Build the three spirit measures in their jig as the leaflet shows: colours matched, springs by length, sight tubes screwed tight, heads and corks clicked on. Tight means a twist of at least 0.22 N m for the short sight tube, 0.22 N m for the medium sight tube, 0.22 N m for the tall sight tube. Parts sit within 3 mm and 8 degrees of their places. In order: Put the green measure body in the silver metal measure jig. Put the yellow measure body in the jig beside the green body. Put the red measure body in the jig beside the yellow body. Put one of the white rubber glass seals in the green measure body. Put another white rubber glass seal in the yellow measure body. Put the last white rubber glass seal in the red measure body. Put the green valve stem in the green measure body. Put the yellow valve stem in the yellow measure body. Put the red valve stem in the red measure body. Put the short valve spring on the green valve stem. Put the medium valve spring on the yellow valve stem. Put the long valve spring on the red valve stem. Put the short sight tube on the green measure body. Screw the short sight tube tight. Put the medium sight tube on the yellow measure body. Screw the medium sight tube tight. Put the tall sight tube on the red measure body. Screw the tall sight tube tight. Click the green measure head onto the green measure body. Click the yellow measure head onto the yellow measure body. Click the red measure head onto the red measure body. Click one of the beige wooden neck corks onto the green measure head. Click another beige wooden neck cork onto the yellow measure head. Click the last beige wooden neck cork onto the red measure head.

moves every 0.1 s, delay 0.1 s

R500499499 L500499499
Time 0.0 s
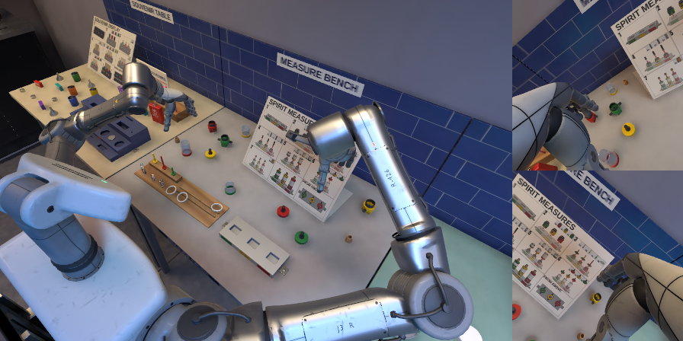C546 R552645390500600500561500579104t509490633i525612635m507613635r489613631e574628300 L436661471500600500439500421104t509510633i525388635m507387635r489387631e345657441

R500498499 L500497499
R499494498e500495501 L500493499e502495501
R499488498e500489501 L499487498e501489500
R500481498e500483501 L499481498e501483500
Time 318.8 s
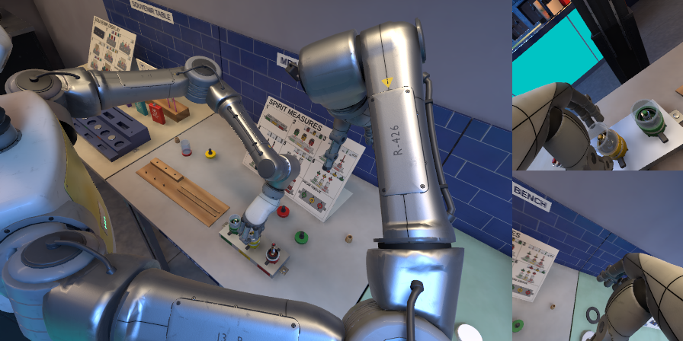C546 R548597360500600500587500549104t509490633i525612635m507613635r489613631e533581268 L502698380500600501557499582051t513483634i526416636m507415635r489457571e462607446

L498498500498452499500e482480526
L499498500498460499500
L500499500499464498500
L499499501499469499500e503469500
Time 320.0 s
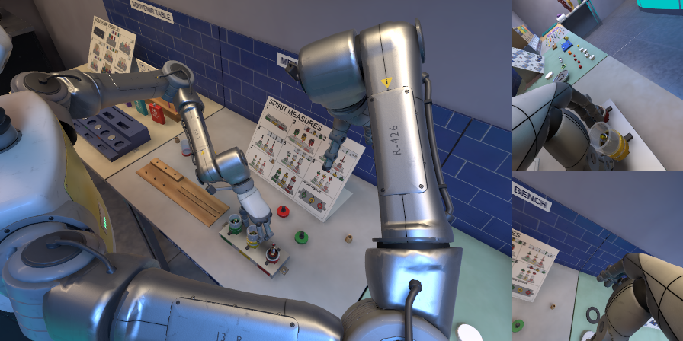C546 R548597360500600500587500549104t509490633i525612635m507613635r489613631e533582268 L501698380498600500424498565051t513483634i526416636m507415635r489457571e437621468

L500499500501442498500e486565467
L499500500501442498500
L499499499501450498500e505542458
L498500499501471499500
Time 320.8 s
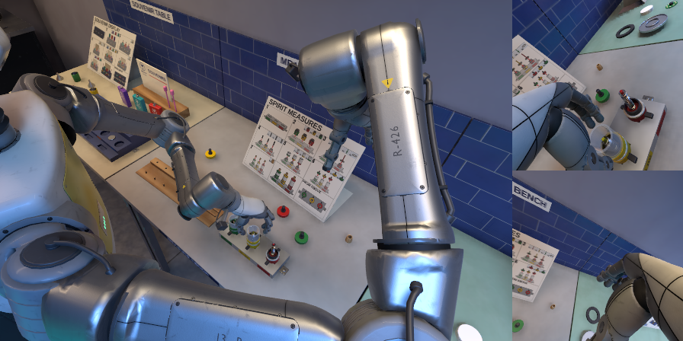C546 R548597360500600500587500549104t509490633i525612635m507613635r489613631e533581268 L502698380500600500403500474051t513483634i526416636m507415635r489457571e430655450

Lt501495500i500506500m500505500
hold
Lt501496500i500506500m500504500
Lt501496500i500506500m500504500
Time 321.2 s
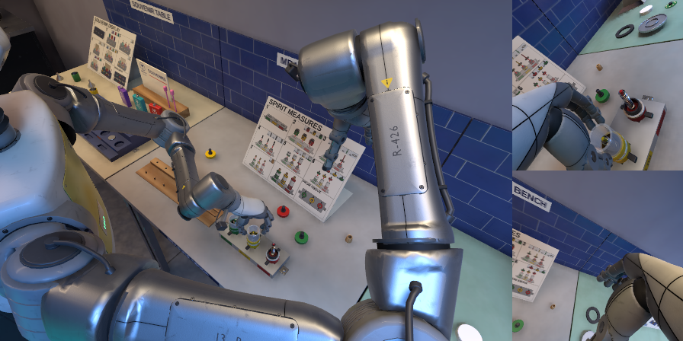C546 R548597359500600500587500549104t509490633i525612635m507613635r489613631e533581268 L502698380500600500403500474042t514479634i526421636m507420635r489457571e431655449

Li500506500m500504500
Lt500501500i500501500m500504500
Lm500504500
Lm500504501
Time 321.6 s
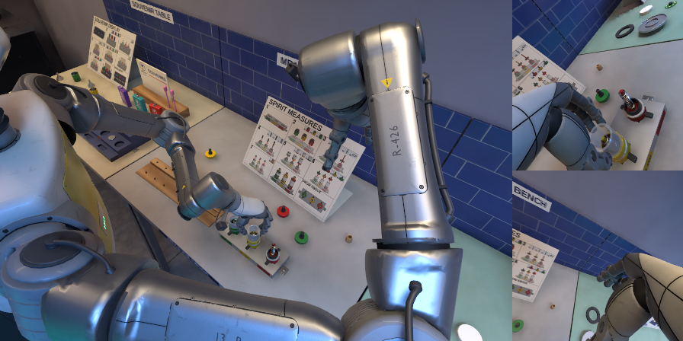C546 R548597359500600500587500549104t509490633i525612635m507613635r489613631e533581268 L502698380500600500403500474037t514479634i526425636m507425635r489457571e431655449

L499499500500502500500m500504501
L499499500500503500500m500505500
L499499500500505500500t501493499i499504499m500502498
L498499500500508500500t501488498i499506499m500503498r500500497
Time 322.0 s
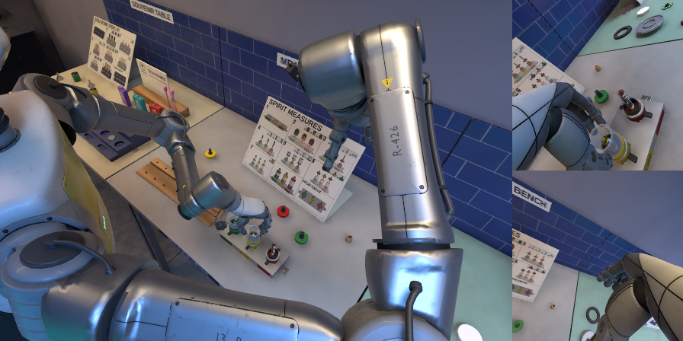C546 R548597359500600500587500549104t509490633i525612635m507613635r489613631e533581268 L502698380500600500403500477036t514480634i526425636m507429636r489457571e431654450

L498499500500512500500t501487498i499506499m500503498
L498499501500518500500t501487498i499507498m500506498r500500497
L499499501500526500500t501485497i499509498m500507498r500500497e498476523
L499499501500534500500t501483496m500508497r500500497
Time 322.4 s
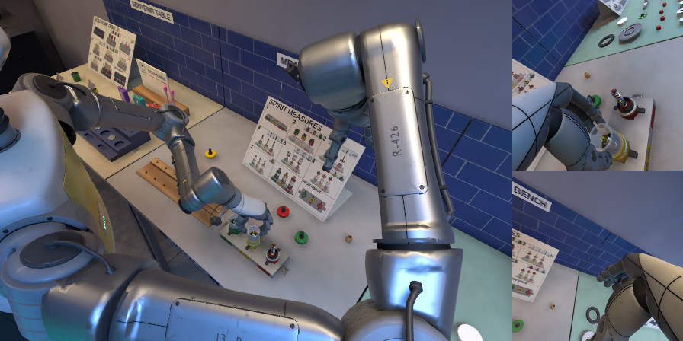C546 R548597359500600500587500549104t509490633i525612635m507613635r489613631e533581268 L502698380500600501400500498033t514477634i526426635m507429635r489457568e430651454

L498499500499541500500t501480496i499510498m500509497r500500497
L498499500499546500500t501479495i498512497m499510496r500499497e508450527
L498499500499548500500t501478494r500499497
L498500501499547501500t501478494r500499497
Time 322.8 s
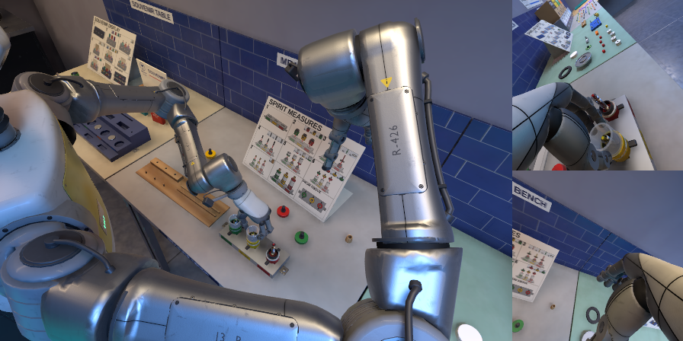C546 R548597360500600500587500549104t509490633i525612635m507613635r489613631e533581268 L502698380500600502416499554032t514476634i526426636m506429635r489456564e431635465

L498499500498545501500t501478495r500499498e543418498
L498499501498539501500t501479495
L499499503499523501500t501479495r500498499
L500499503500508501500t501479495
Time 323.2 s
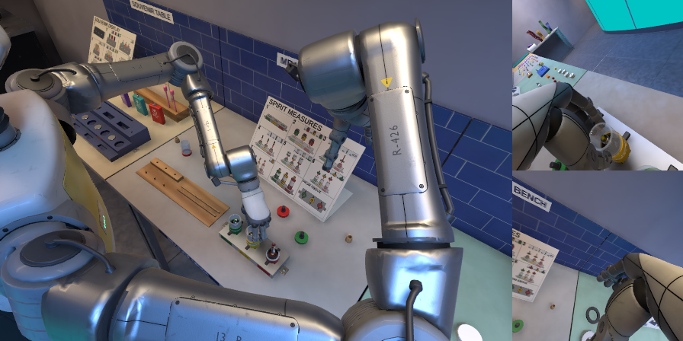C546 R548597359500600500587500549104t509490633i525612635m507613635r489613631e533581268 L502698379501600500461500592032t514476634i525426636m506429635r489455561e446605465

Lt500482496i499511497m501508498
Lt500486497i499510498m501506498
Lt500490498i499507499m500504499
Lt500497500i500502500m499501500
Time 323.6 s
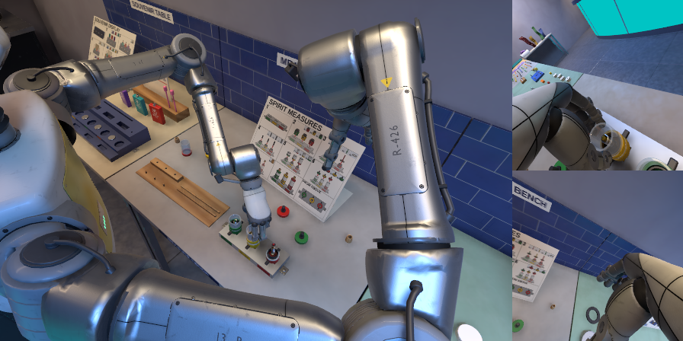C546 R548597360500600500587500549104t509490633i525612635m507613635r489613631e533581268 L502698380500600500463500593033t514476634i526426636m507429635r489454560e450599462

Lt500499500i499500500m499500500
Lt500500499i500499500
Lm500499500
Lt500501500i500499500
Lt499503500i500497499m500497499
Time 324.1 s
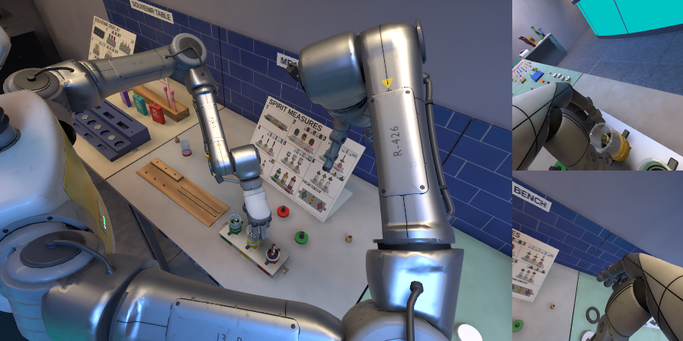C546 R548597359500600500587500549104t509490633i525612635m507613635r489613631e533581268 L502698380500600500463500593036t514478633i526424636m506427635r489454560e450598462

Lt499506500i500492499m500489499r500502504
Lt499506500i500492500m501488500r500503507
Lt500503500i500495500r500503507
Lr500501506
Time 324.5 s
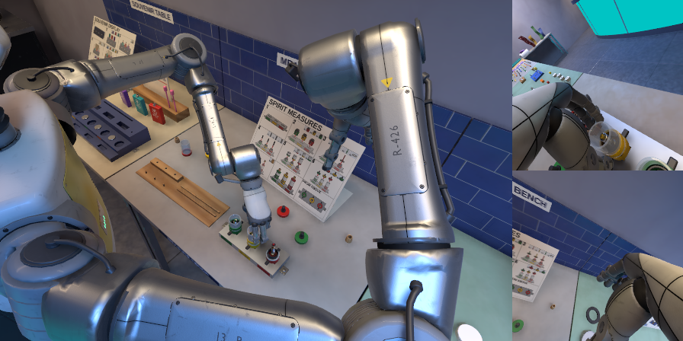C546 R548597359500600500587500549104t509490633i525612635m507613635r489613631e533581268 L502698380500600500463500593051t513484634i526416635m506416635r489456566e450598462

Lt500499500
hold
Lr500500501
Lr500500501
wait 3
Le496509503
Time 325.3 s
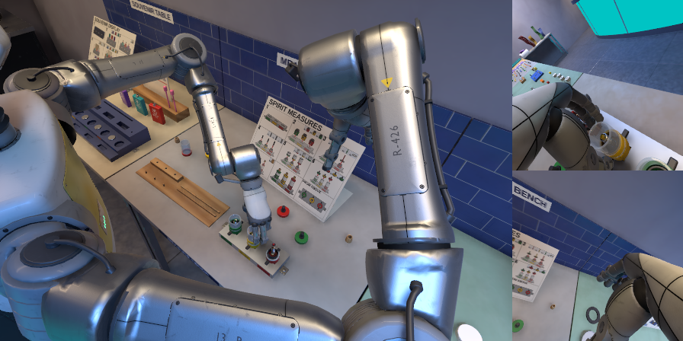C546 R548597359500600500587500549104t509490633i525612635m507613635r489613631e533581268 L502698380500600500463500593052t513483634i526415635m507415635r489457571e450598462

Le489522507
Le486527508
Le488525505
Lm500501500
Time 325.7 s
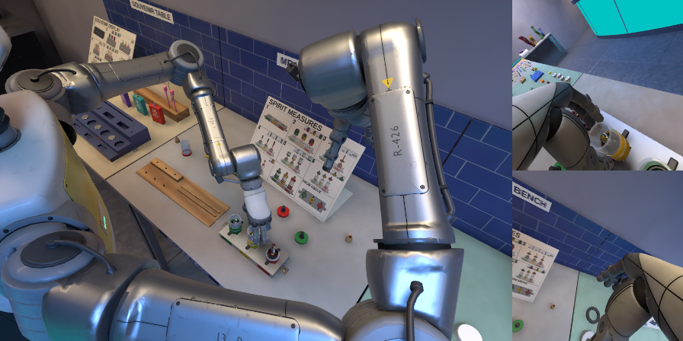C546 R548597359500600500587500549104t509490633i525612635m507613635r489613631e533581268 L502698380500600500463500593052t513483634i526415635m507415635r489457571e447605465

hold
hold
hold
Lt501496500i500504500m500503500
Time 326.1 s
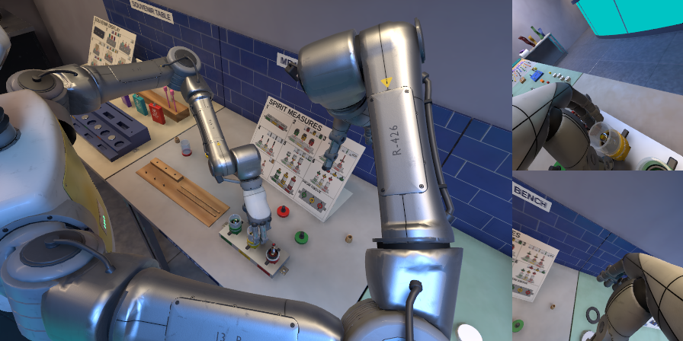C546 R548597359500600500587500549104t509490633i525612635m507613635r489613631e533581268 L502698380500600500463500593051t513483634i526415635m507416635r489457571e445609465

Lt501495500i500505500m500504500
Li500505500m500504500
L498499500t501496500i500505500m500504500
Li500505500m500504500
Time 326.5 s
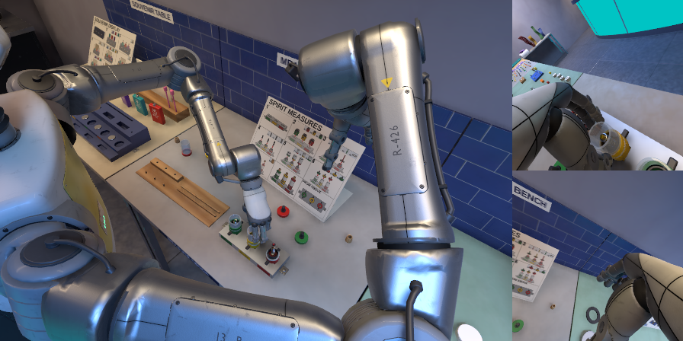C546 R548597360500600500587500549104t509490633i525612635m507613635r489613631e533581268 L502698380500600500463500593043t514479634i526420635m507419635r489457571e445609465

Lt500497500i500505500m500504500
Lt500497500i500499500m500504500
Lt500502500i500499500m500504500
L498499500500501500500m500504500
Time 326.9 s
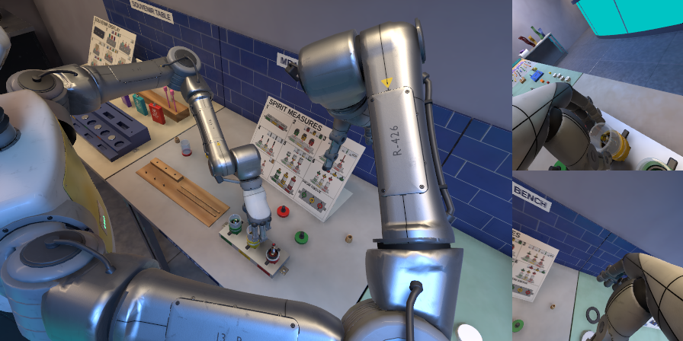C546 R548597359500600500587500549104t509490633i525612635m507613635r489613631e533581268 L502698380500600500463500593037t514477634i526423636m507424635r489457571e445609465

L498499500500503500500t500494499i499504499m500502499
L498500500500504499500t501486498i499507499m500504499r500500497
L499499500500506499500t501489499m500503499
L499499500500510500500t500490498i500506499m500505498r500500497
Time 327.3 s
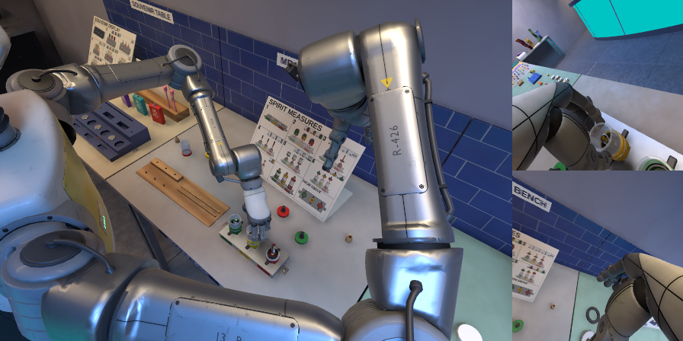C546 R548597359500600500587500549104t509490633i525612635m507613635r489613631e533581268 L502698380500600500466500594034t514476634i525424635m507426635r489457570e445608465

L499500500500514500500t500488498i499508499m500506498r500500497
L499500500501521500500t501485497i499509498m500507498r500500497
L498500500501529500500t501483496i499510498m500508497r500500497
L498500500501538501500t501481495i499511497m500509497r500499497
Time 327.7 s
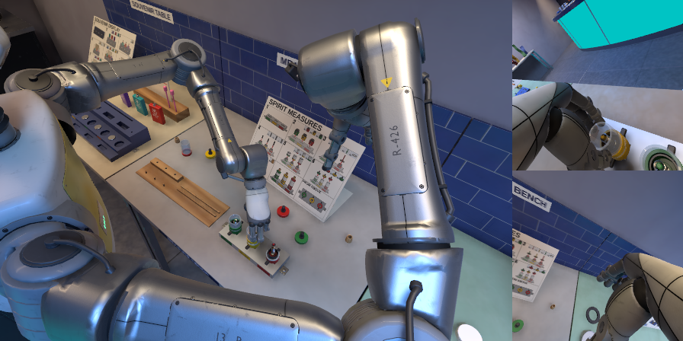C546 R548597359500600500587500549104t509490633i525612635m507613635r489613631e533581268 L502698380501600500486500599033t514475634i526424636m507426635r489457566e451602461

L497500500500546501500t501480495i499512497m499510497r500499497
L498499500500551501500t501480495r500499497
L498500500500552501500t501480495i498512497r500499498e528514460
L498500500501552501500t501480495m500509497
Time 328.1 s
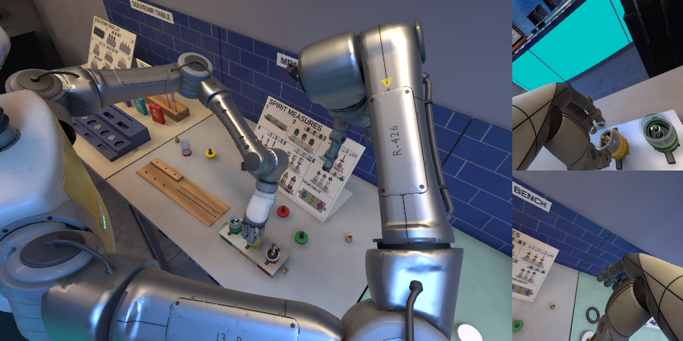C546 R548597360500600500587500549104t509490633i525612635m507613635r489613631e533581268 L502698380501600499545500589032t515474634i526424635m506427635r489456562e457610453

L498500500502552501500t501480495r500498499e528503455
L498500500502552500500t501480494
L498500501502552500500t501480494e522498458
L498500501502552500500t500480495
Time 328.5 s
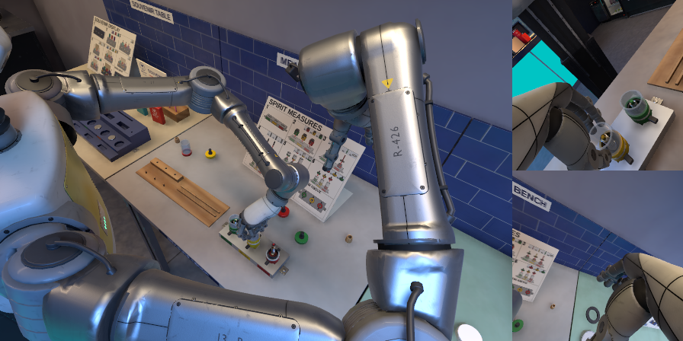C546 R548597359500600500587500549104t509490633i525612635m507613635r489613631e533581268 L501698379501600498593500536032t514474634i525424635m506427635r489454561e467611437

L498500501502552500500t500480495e515495466
L498500501501552500500t500480495
L499500502501552500500t500480495m500508497e510492477
L499500501502552499500t500480495
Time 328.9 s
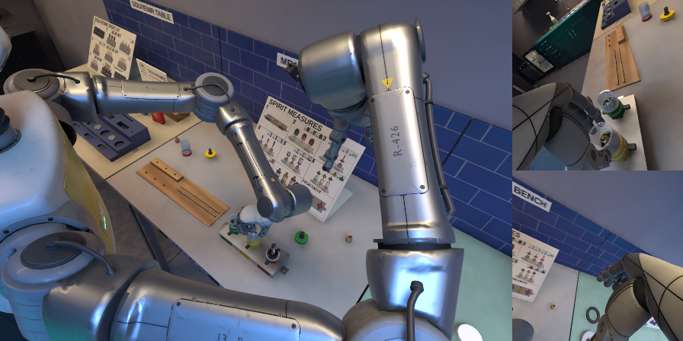C546 R548597359500600500587500549104t509490633i525612635m507613635r489613631e533581268 L501698379500600498593500464032t514475634i525424635m506427635r489453560e472609425

L499499501502552499500t500480495
L498499501501538499500t500480495
Lt500480495
Lt500480495
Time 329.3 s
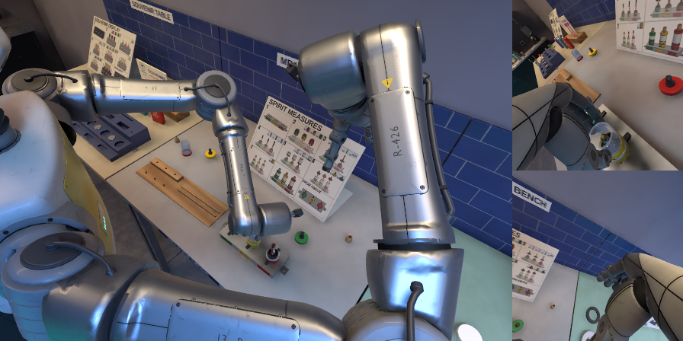C546 R548597359500600500587500549104t509490633i525612635m507613635r489613631e533581268 L501698380499600499550500413032t514474634i525424635m506427634r489453560e475605421

L499500501501500500500t499480495
Lt499480495
Lt499482496i499510498m500507498
Lt500492498i500505499m500503499
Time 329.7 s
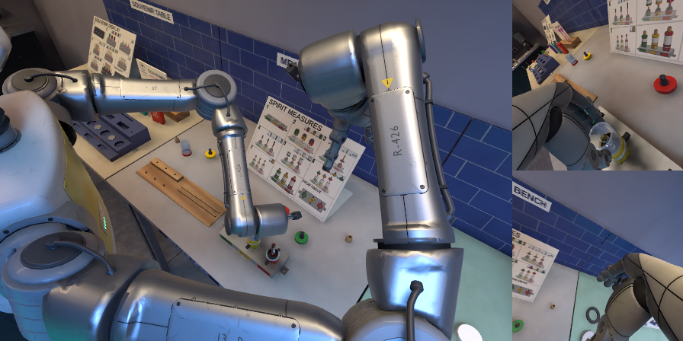C546 R548597359500600500587500549104t509490633i525612635m507613635r489613631e533581268 L501698380499600500547500412032t515474634i525424635m506427634r489453560e475604420

Lt500501500i499500500m500500499
Li500499500m500499500
hold
L499499500t500500499i500499500m500499500
Lt500501500i500498500m500498500
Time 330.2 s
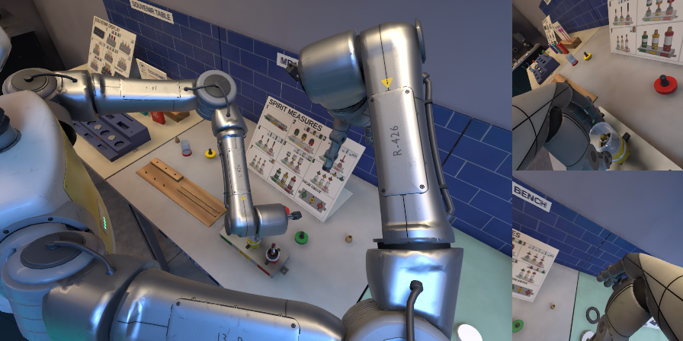C546 R548597359500600500587500549104t509490633i525612635m507613635r489613631e533581268 L501698380499600500547500412036t514477633i526422635m506426635r489453560e475604420

Lt499505500i500494500m500493500r500501502
Lt499507501i500493500m500490501r500502505
Lt499505501i500496500r500503507
Lt500502500r500502507
Lm501499500r500501505
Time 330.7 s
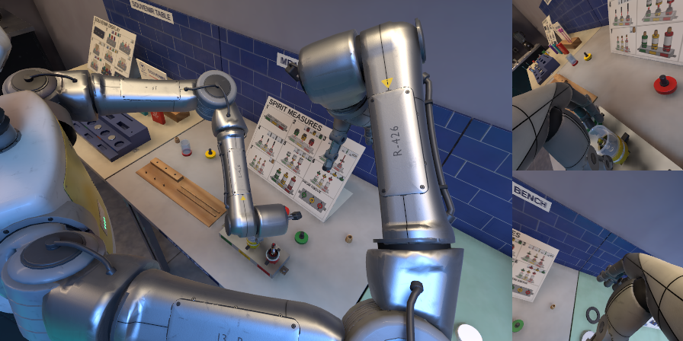C546 R548597359500600500587500549104t509490633i525612635m507613635r489613631e533581268 L501698380499600500547500412051t513483634i526416635m506416635r489456565e475604420

Lr500500503
L499499501
L500499502r500500501
L500499502500484500500
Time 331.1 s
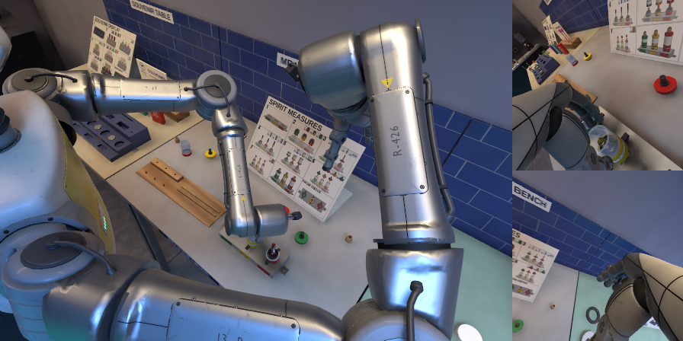C546 R548597359500600500587500549104t509490633i525612635m507613635r489613631e533581268 L501698380499600500547500412051t513483634i526416635m507415635r489457571e475604420

L499499501500462500500e498511501
L498500500499448500500
L498500500499444500500e493512513
L498499501500443500500
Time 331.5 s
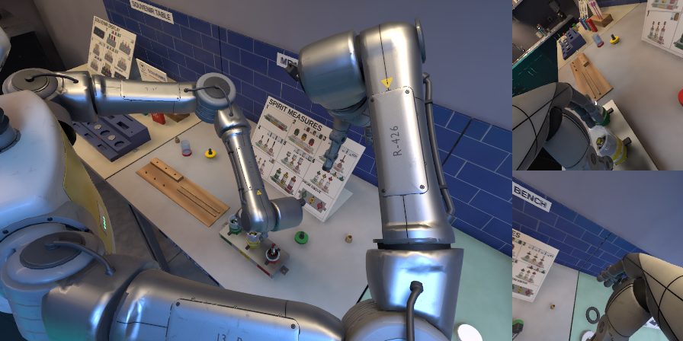C546 R548597359500600500587500549104t509490633i525612635m507613635r489613631e533581268 L502698380500600500580500441051t513483634i526416635m507415635r489457571e474608422

L498499501500443500500e488509525
L498499501499443500500
L498499501499443500500e481506537
L498499500499443500500
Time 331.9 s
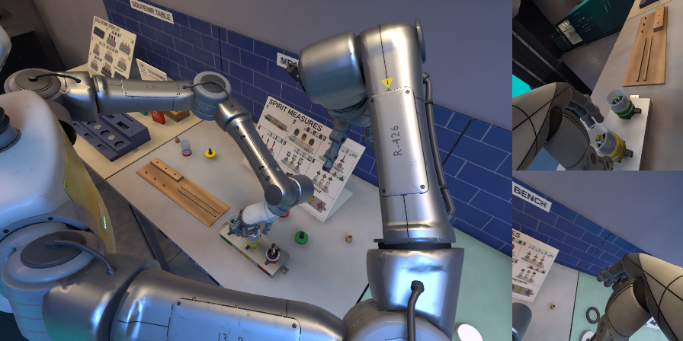C546 R548597359500600500587500549104t509490633i525612635m507613635r489613631e533581268 L502698380500600500599500517051t513483634i526416635m507415635r489457571e469611432

L498499500499443500500e474500543
L498499500499443499500
L498498501499443499500e470491542
L498498500498448499500
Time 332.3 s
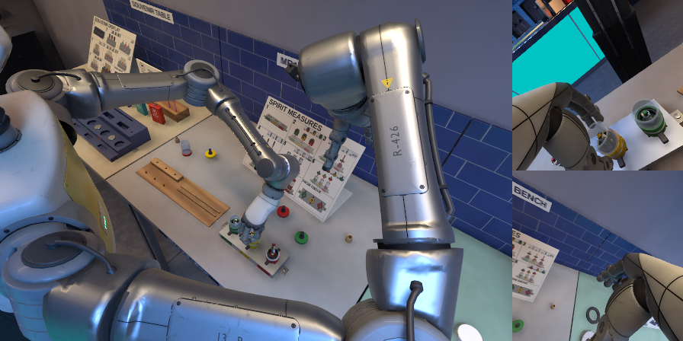C546 R548597359500600500587500549104t509490633i525612635m507613635r489613631e533581268 L502699380500600501556499583051t513483634i526416635m507415635r489457571e459611450

L498498500498456499500e482483524
L499499500499461499500e494471512
L499499500499465499500e494477510
L497498498499468499500e480512517
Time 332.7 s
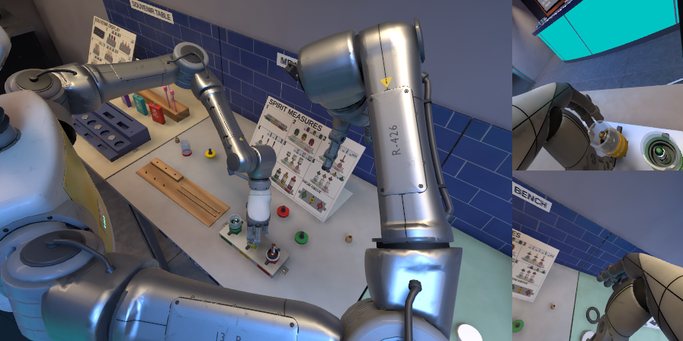C546 R548597360500600500587500549104t509490633i525612635m507613635r489613631e533581268 L502698380500600502493498600051t513483634i526416635m507415635r489457571e453602460

L495499497499470499500
L496499499499468498500
L497500500499460498500
L498500500500450498500e453589494
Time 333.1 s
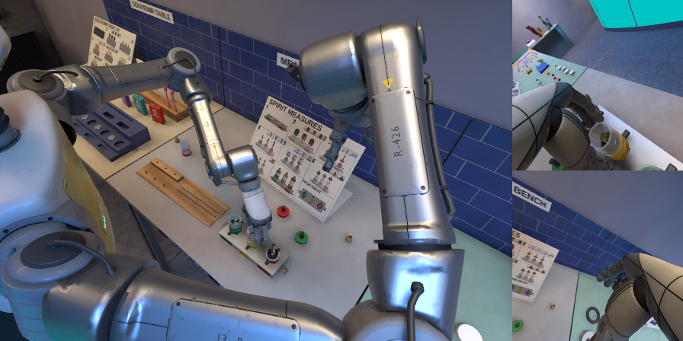C546 R548597359500600500587500549104t509490633i525612635m507613635r489613631e533581268 L502698380499600501450498586051t513483634i526416635m507415635r489457571e442614467

L499500500500444498500
L500499500500442498500
L500498499501442498500
L500499499502445499500e503549450
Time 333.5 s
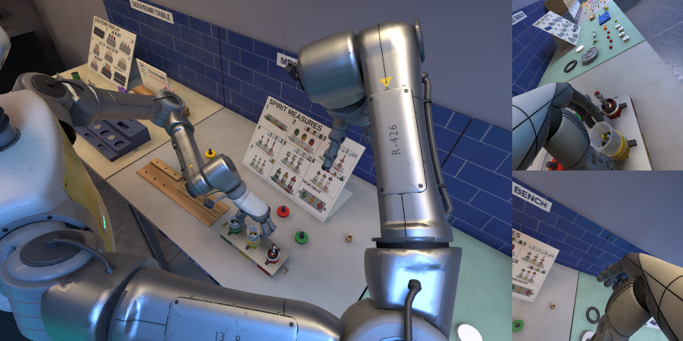C546 R548597360500600500587500549104t509490633i525612635m507613635r489613631e533581268 L502698380499600500404499529051t513483634i526416635m507415635r489457571e426646460

L499499499502463499500
hold
L498499500501497499500
hold
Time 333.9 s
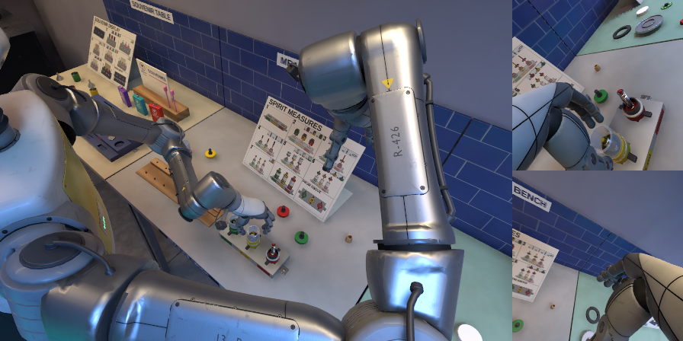C546 R548597359500600500587500549104t509490633i525612635m507613635r489613631e533581268 L502698380499600500403499476051t513483634i526416635m507415635r489457571e426660447

Lt500499500i500502500m500502500
Lt501495500i500505500m500505500
L499499499i500505500m500505500
Li500505500m500505500
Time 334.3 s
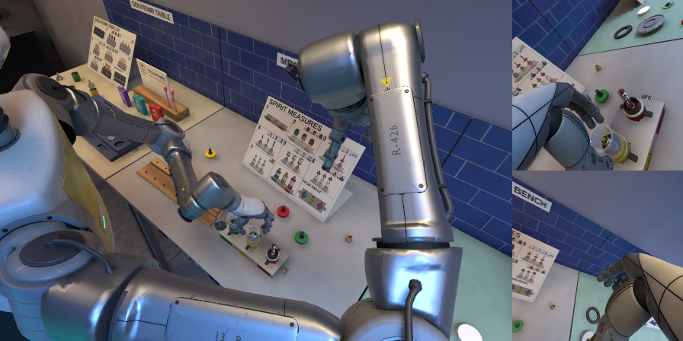C546 R548597360500600500587500549104t509490633i525612635m507613635r489613631e533581268 L502698380500600500403500476048t513482634i526418636m507417635r489457571e426660446

Lt500497500i500505500m500505500
Lt500497500i500505500m500505500
Lt501497500i500505500m500505500
Lt500501500i500501500m500505500
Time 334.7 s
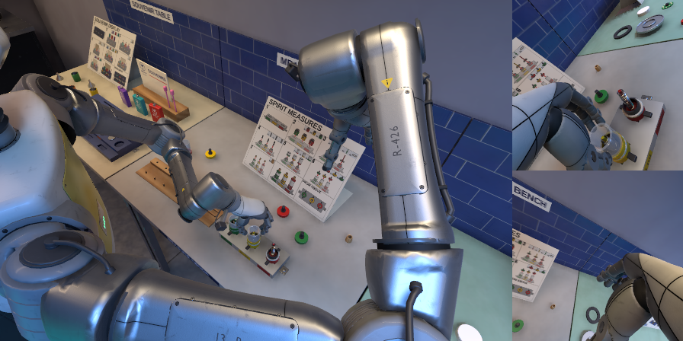C546 R548597359500600500587500549104t509490633i525612635m507613635r489613631e533581268 L502698380500600500403500476037t514478634i526424636m507424635r489457571e427660446

Lm500505500
L499499500500501500500m500506500
L499499500500503500500t501492499i499505499m500502499
L498499500500505500500t501485498i499507499m500504498r500500497
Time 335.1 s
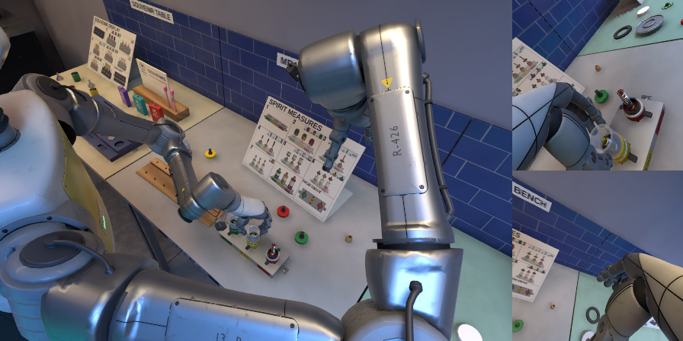C546 R548597359500600500587500549104t509490633i525612635m507613635r489613631e533581268 L502698380500600500403500477036t514480634i526426636m507429636r489457571e427660446

L498499500500506500500t501484498
L499499501500510500500t501484497i499508498m499506497r500500497
L499499501500515500500t501485497i499509498m499507497r500500497
L499499500500523500500t501484496i499510497m499508497r500500497e499479523
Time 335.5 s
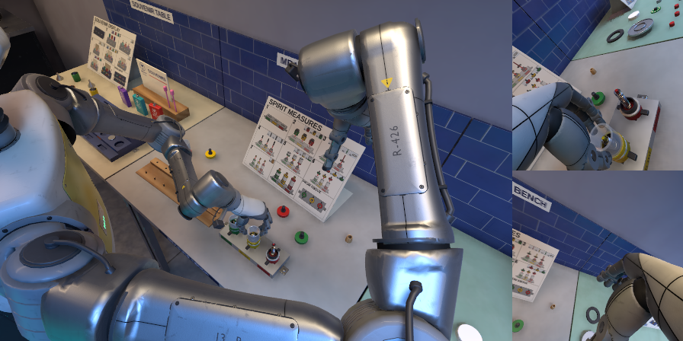C546 R548597359500600500587500549104t509490633i525612635m507613635r489613631e533581268 L502698380500600501401500486033t514477634i525426636m507429635r489457568e426658449

L499499500499531500500t501481496i499511497m500508497r500500497
L498499500499542500500t501479495i499512497m500509497r500499497
L498500500499550500500t501478494m500509496r500499497e511446535
L498500500499555500500t501478495r500499497
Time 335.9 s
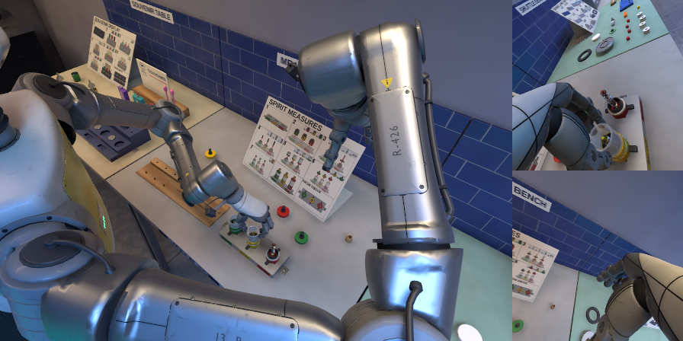C546 R548597359500600500587500549104t509490633i525612635m507613635r489613631e533581268 L502698380500600501404499529032t514477634i526427635m506429635r489456564e427647459

L498500501499555501500t501478495m500509497r500499498
L498499501498548501500t501478495
L499499502498538501500t501479495r500498499
L499500503499533501500t501479495e540439482
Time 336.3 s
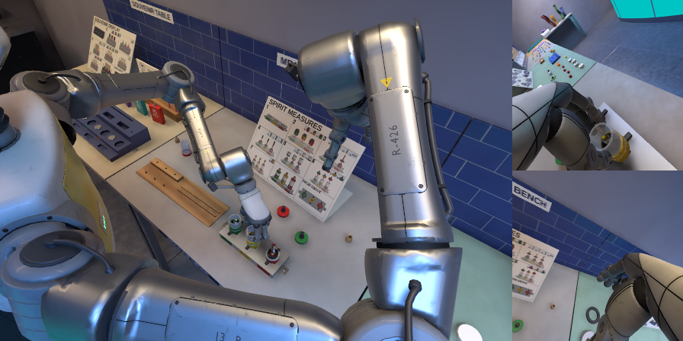C546 R548597360500600500587500549104t509490633i525612635m507613635r489613631e533581268 L502698379501600501450499587032t514476634i526426636m507429635r489455561e440618467

L499500503501533500500t501479494i498513496e526477482
L498500501501537501500t501479494e514511484
L496500500500541502500t501479495
L496499501500547502500t501479495
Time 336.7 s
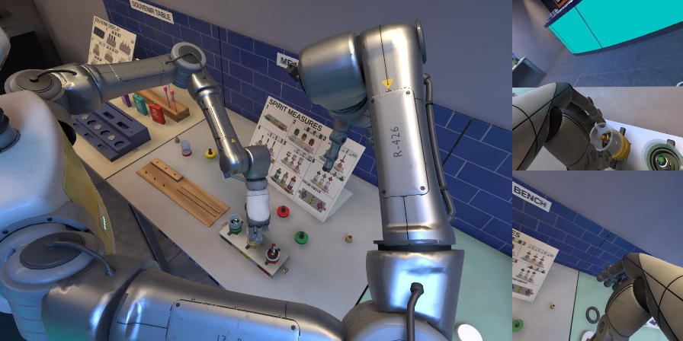C546 R548597359500600500587500549104t509490633i525612635m507613635r489613631e533581268 L502698380502600501496499600032t514476634i526426635m507429635r489453560e450606461

L497500501500553501500t501479495e528513464
L498500500501556501500t501479495
L499500500501556501500t501479495
L498500501502556501500t501479495e530501452
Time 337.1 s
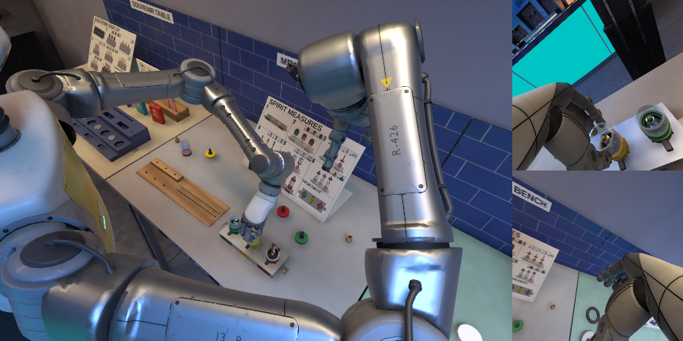C546 R548597360500600500587500549104t509490633i525612635m507613635r489613631e533581268 L501698380501600499563500578032t514476634i526426635m507429635r489453560e459612449

L498500502502557500500t501479495
L499500502502557500500t501479495e523494456
L499500501501556500500t501478495e520489460
L499500501502556500500t501478495m500508497
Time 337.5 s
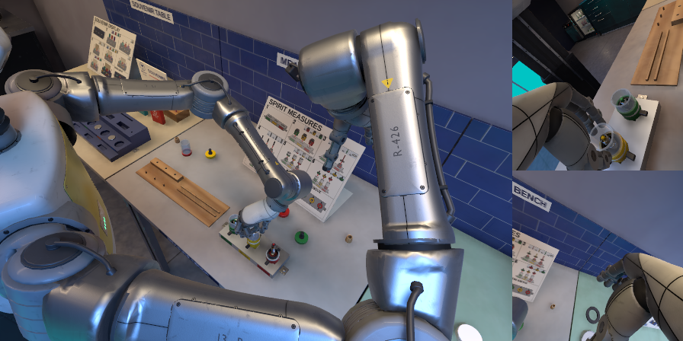C546 R548597359500600500587500549104t509490633i525612635m507613635r489613631e533581268 L501698380500600498600500510032t514476634i526427635m507430635r489453560e469611432

L499500501502556500500t501478494e512490472
L499500501502556499500t501478494
L499500501501555499500t500478494e506488487
L499500501501539500500t500479494
